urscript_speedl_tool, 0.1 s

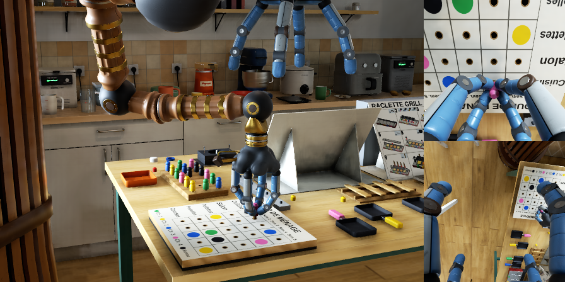R 148 74 966, 0 100 0, 32 0 95, 195, tips 0 -110 179, 109 0 179, 0 109 179, -109 0 179. L 119 495 1316, 0 100 0, -91 0 42, 12, tips 0 15 177, 16 0 178, 0 -17 177, -16 1 178. Camera 551, 0 23 97, 100 0 0

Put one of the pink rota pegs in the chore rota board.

speedl(in_tool([0.000, 0.000, 0.000, 0.00, 0.00, 0.00]), a=5) # right
rq_move(0) # right
set_thumb([0.000, 0.000, 0.000]) # right
set_index([0.000, 0.000, 0.000]) # right
set_middle([0.000, 0.000, 0.000]) # right
set_ring([0.000, 0.000, 0.000]) # right
speedl(in_tool([0.000, 0.000, 0.000, 0.00, 0.00, 0.00]), a=5) # left
rq_move(255) # left
set_thumb([0.000, 0.000, 0.000]) # left
set_index([0.000, 0.000, 0.000]) # left
set_middle([0.000, 0.000, 0.000]) # left
set_ring([0.000, 0.000, 0.000]) # left
